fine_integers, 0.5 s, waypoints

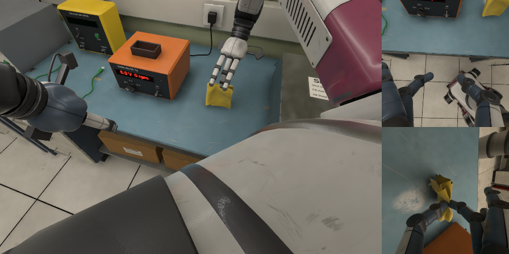R 508 -357 86, -34 46 -82, -49 66 57, 0, tips 0 -6 145, 23 80 145, 0 12 146, -23 78 145. L 427 46 192, 29 -32 -90, -72 -69 1, 45, tips 0 32 145, 23 -103 129, 0 -31 147, -23 -100 131. Camera 125 -33 506, 52 -26 -82, -45 -89 0
50835,-35740,8626,8876,-26923,-8468,0,0,-567,14458,2303,7982,14466,0,1177,14644,-2303,7769,14503,42738,4552,19191,26648,-11374,6030,4465,0,3171,14539,2303,-10268,12916,0,-3064,14691,-2303,-10049,13110

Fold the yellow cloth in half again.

43660,-27578,11609,8888,-26842,-8503,10,0,187,14142,2303,7956,14478,0,-120,14119,-2303,7810,14528,42697,4598,19219,26647,-11371,6044,4519,0,3225,14522,2303,-10224,12978,0,-3136,14679,-2303,-10332,12829
